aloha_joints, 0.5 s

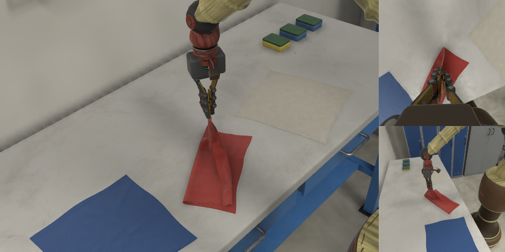R joints 5 29 24 76 0 50 23, 696 -52 144, 1 0 -100, -46 -89 0, 1. Torso joints 324. Camera -4 592 868, 60 -49 -63, -68 -73 -8
[0.080, 0.504, 0.416, 1.331, 0.002, 0.876, 0.397, 0.01, 0.324]

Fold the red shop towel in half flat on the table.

[0.152, 0.473, 0.460, 1.389, 0.104, 0.793, 0.182, 0.00, 0.324]
